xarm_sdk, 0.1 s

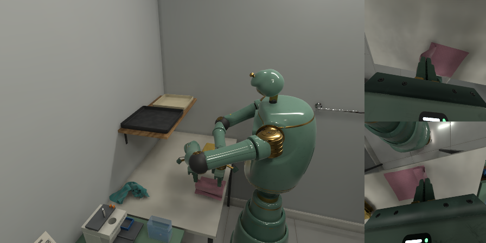R 272 143 128, 0 0 -100, -3 100 0, 2. L 411 146 128, -9 1 -100, 3 -100 -1, 2. Base. Camera 109 1150 1010, 31 -85 -43, -94 -33 -3
right.set_servo_cartesian([271.9, 143.1, 128.4, -179.9, 0.3, -178.3])
right.set_gripper_position(18)
left.set_servo_cartesian([410.7, 146.0, 128.0, -179.2, 5.4, 1.7])
left.set_gripper_position(16)
base.move(0.0, 0.0, 0.0)

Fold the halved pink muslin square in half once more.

right.set_servo_cartesian([273.4, 134.6, 122.0, -181.0, 0.5, -178.3])
right.set_gripper_position(37)
left.set_servo_cartesian([412.8, 137.0, 122.5, -178.4, 4.8, 1.7])
base.move(0.0, -0.2, 0.0)
